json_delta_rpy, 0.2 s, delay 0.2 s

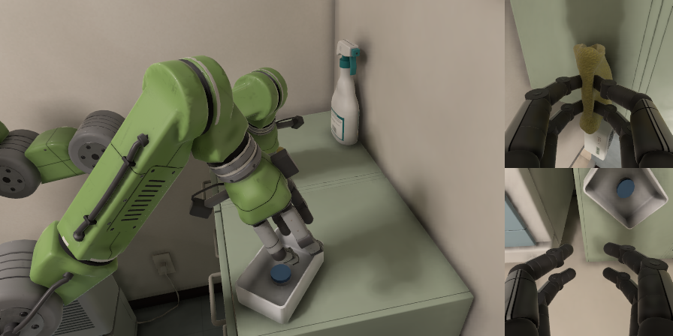R 659 -113 163, 42 -1 -91, 4 100 0, 37, tips 18 -26 147, 18 26 147, -18 26 146, -18 -26 147. L 658 261 50, 0 51 -86, 0 -86 -51, 3, tips 19 8 145, 18 -11 146, -18 -9 146, -18 9 145. Camera 583 -473 556, 6 80 -59, 98 -15 -11

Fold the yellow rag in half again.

{"left": {"grip": 0.00}}
